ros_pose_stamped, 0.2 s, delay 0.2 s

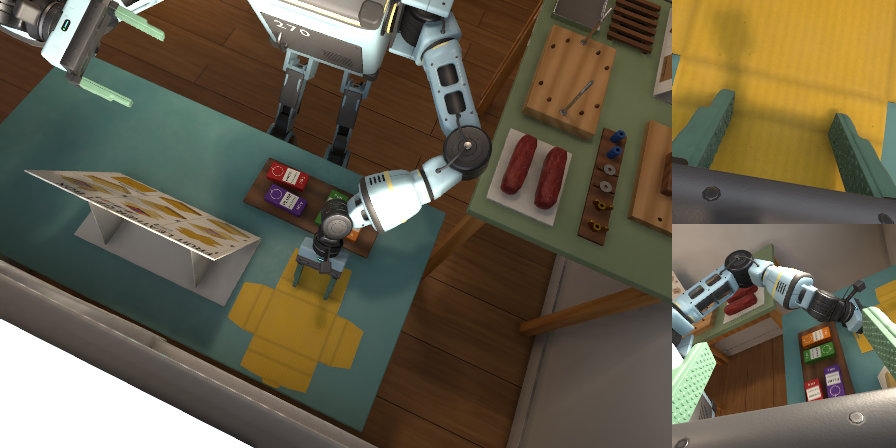R 532 -142 491, -5 94 -33, 95 -5 -30, 110. L 657 219 17, 60 -2 -80, -3 -100 0, 71. Base. Camera 904 273 1069, -38 -5 -93, -34 94 9
right_pose: {position: {x: 0.5315, y: -0.1418, z: 0.4907}, orientation: {x: -0.646, y: -0.495, z: -0.326, w: 0.481}}
right_gripper: {position: 0.1100}
left_pose: {position: {x: 0.6571, y: 0.2192, z: 0.0174}, orientation: {x: 0.948, y: -0.014, z: 0.319, w: 0.006}}
left_gripper: {position: 0.0709}
base: {forward: 0.0000, left: 0.0000, turn_left: 0.000}

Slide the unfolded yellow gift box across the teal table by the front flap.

right_pose: {position: {x: 0.5330, y: -0.1414, z: 0.4902}, orientation: {x: -0.646, y: -0.495, z: -0.325, w: 0.481}}
left_pose: {position: {x: 0.6504, y: 0.2473, z: 0.0096}, orientation: {x: 0.950, y: -0.016, z: 0.312, w: 0.004}}
left_gripper: {position: 0.0702}
base: {forward: 0.0001, left: 0.0000, turn_left: 0.000}
